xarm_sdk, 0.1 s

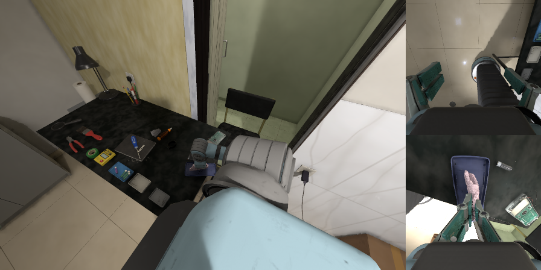R 256 -389 65, 10 -19 -98, 47 -85 22, 4. L 552 212 300, 0 0 -100, 0 -100 0, 120. Camera 59 -68 740, 33 -57 -75, -87 -50 0
right.set_servo_cartesian([256.3, -388.6, 65.4, 167.5, 0.3, 29.1])
right.set_gripper_position(27)
left.set_servo_cartesian([552.2, 212.1, 300.0, 180.0, 0.1, 0.1])
left.set_gripper_position(850)

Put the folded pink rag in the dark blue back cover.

right.set_servo_cartesian([255.0, -386.1, 49.2, 172.5, 0.3, 29.1])
right.set_gripper_position(7)
left.set_servo_cartesian([552.4, 211.9, 300.0, 180.0, 0.1, 0.1])
